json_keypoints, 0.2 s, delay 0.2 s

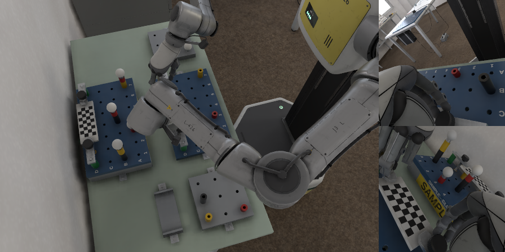R 570 -91 88, 0 -1 -100, 88 48 -1, 27, tips 15 31 134, 28 73 135, 7 75 135, -11 46 61. L 571 94 89, 0 1 -100, 76 65 1, 27, tips 15 -29 133, 26 -72 136, 6 -72 135, -11 -46 60. Base. Camera 656 526 946, -12 -44 -89, -96 26 0
{"right": {"points": [570.6, -89.8, 207.5, 549.5, -102.6, 87.7, 591.2, -80.0, 87.4], "thumb": [15.3, 30.5, 133.6], "index": [27.6, 72.8, 135.5], "middle": [6.5, 75.5, 135.3], "ring": [-10.8, 46.2, 60.7]}, "left": {"points": [570.8, 92.2, 209.2, 589.1, 108.8, 89.5, 553.5, 78.4, 89.0], "thumb": [15.1, -28.9, 133.3], "index": [26.3, -71.7, 136.1], "middle": [5.9, -71.8, 135.3], "ring": [-10.9, -46.3, 60.2]}, "base": [0.0, 0.0, 0.000]}

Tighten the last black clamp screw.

{"right": {"points": [570.2, -88.9, 208.5, 564.9, -118.2, 88.7, 575.7, -61.4, 88.3], "thumb": [14.3, 24.5, 133.6], "index": [25.7, 77.8, 135.4], "middle": [6.5, 78.1, 135.6], "ring": [-10.7, 44.1, 69.9]}, "left": {"points": [571.1, 94.2, 208.8, 570.3, 123.3, 88.9, 571.6, 65.7, 88.8], "thumb": [13.8, -24.0, 134.5], "index": [25.2, -77.6, 135.2], "middle": [6.9, -77.8, 135.3], "ring": [-10.8, -44.3, 69.4]}, "base": [-0.1, -0.1, 0.000]}
